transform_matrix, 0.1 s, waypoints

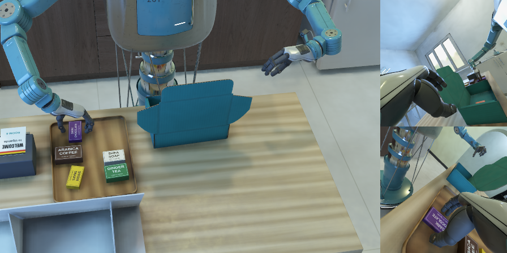R 415 -358 821, 0 0 -100, 9 100 0, 60, tips 15 9 124, 21 84 125, 4 84 125. L 456 275 1008, 4 -71 -71, -38 64 -67, 47, tips 15 -15 125, 21 -78 126, 4 -78 125. Base. Camera 1735 -355 2222, -66 19 -73, 23 97 5
right matrix: -0.996 0.085 0.000 0.415 0.085 0.996 -0.001 -0.358 0.000 -0.001 -1.000 0.821; gripper: 0.060; thumb: 0.015 0.009 0.124; index: 0.021 0.084 0.125; middle: 0.004 0.084 0.125
left matrix: -0.924 -0.381 0.041 0.456 -0.296 0.642 -0.707 0.275 0.243 -0.665 -0.706 1.008; gripper: 0.047; thumb: 0.015 -0.015 0.125; index: 0.021 -0.078 0.126; middle: 0.004 -0.078 0.125
base: 0.000 0.000 0.000

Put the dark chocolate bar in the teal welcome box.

right matrix: -0.996 0.086 0.000 0.415 0.086 0.996 -0.002 -0.358 -0.001 -0.002 -1.000 0.821; gripper: 0.037; thumb: 0.015 0.022 0.124; index: 0.021 0.071 0.125; middle: 0.004 0.071 0.125
left matrix: -0.924 -0.381 0.041 0.455 -0.296 0.642 -0.707 0.275 0.243 -0.665 -0.706 1.008; thumb: 0.015 -0.015 0.124; index: 0.021 -0.078 0.125
